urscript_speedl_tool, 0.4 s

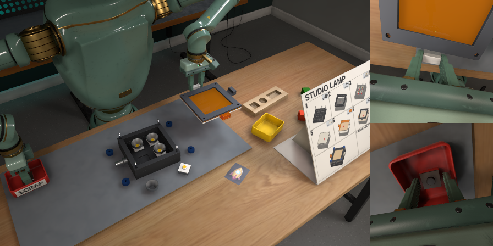R -498 795 605, 0 100 1, -48 0 88, 44. L 37 715 961, 0 100 0, -87 0 -50, 31. Base. Camera 828, 0 69 73, 100 1 0

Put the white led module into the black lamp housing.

speedl(in_tool([-0.001, -0.001, -0.048, 0.02, 0.01, 0.07]), a=5) # right
rq_move(153) # right
speedl(in_tool([0.000, 0.000, 0.000, 0.00, 0.00, 0.00]), a=5) # left
rq_move(206) # left
set_base([0.000, 0.000, 0.000])
